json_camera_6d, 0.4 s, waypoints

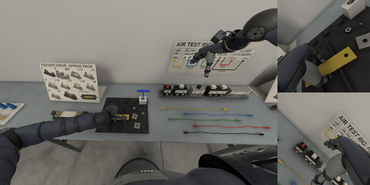R 301 -124 462, 0 67 75, -18 -73 65, 96, tips 15 -12 123, 21 106 124, 4 106 125, -13 107 122, -28 104 102. L -157 167 652, 0 64 77, -3 77 -63, 20, tips 15 -21 124, 15 -69 125, 6 -44 65, -9 -40 58, -21 -40 52. Base. Camera 620, 0 -66 -75
{"right": {"position": [0.301, -0.124, 0.462], "rotation": [-0.984, 0.133, -0.118, -0.177, -0.735, 0.655], "gripper": 0.096, "thumb": [0.015, -0.012, 0.123], "index": [0.021, 0.106, 0.124], "middle": [0.004, 0.106, 0.125], "ring": [-0.013, 0.107, 0.122], "little": [-0.028, 0.104, 0.102]}, "left": {"position": [-0.157, 0.167, 0.652], "rotation": [0.999, 0.024, -0.023, -0.033, 0.772, -0.635], "gripper": 0.020, "thumb": [0.015, -0.021, 0.124], "index": [0.015, -0.069, 0.125], "middle": [0.006, -0.044, 0.065], "ring": [-0.009, -0.040, 0.058], "little": [-0.021, -0.040, 0.052]}, "base": [0.000, 0.000, 0.000]}

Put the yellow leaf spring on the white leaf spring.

{"right": {"position": [0.301, -0.124, 0.462], "rotation": [-0.984, 0.133, -0.117, -0.178, -0.735, 0.655], "gripper": 0.096, "thumb": [0.015, -0.012, 0.123], "index": [0.021, 0.106, 0.124], "middle": [0.004, 0.106, 0.125], "ring": [-0.013, 0.107, 0.122], "little": [-0.028, 0.104, 0.102]}, "left": {"position": [-0.189, 0.142, 0.624], "rotation": [0.999, 0.023, -0.023, -0.032, 0.771, -0.637], "gripper": 0.006, "thumb": [0.016, -0.033, 0.122], "index": [0.017, -0.059, 0.123], "middle": [0.006, -0.045, 0.063], "ring": [-0.010, -0.041, 0.057], "little": [-0.022, -0.042, 0.051]}, "base": [0.000, 0.000, 0.000]}
